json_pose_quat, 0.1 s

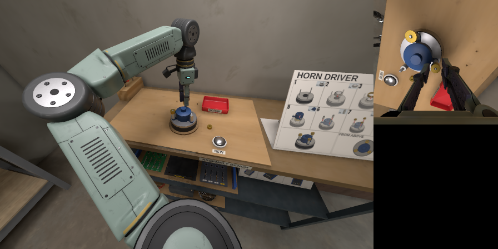R 714 15 120, 0 0 -100, 97 24 0, 27. Base. Camera 237 1 436, 71 1 -70, 2 -100 0
{"arm": {"position": [0.714, 0.015, 0.120], "rotation": [0.001, -0.616, -0.787, 0.001], "gripper": 0.027}, "base": [0.000, 0.000, 0.000]}

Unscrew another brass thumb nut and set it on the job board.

{"arm": {"position": [0.714, 0.014, 0.120], "rotation": [0.001, -0.725, -0.689, 0.001]}}
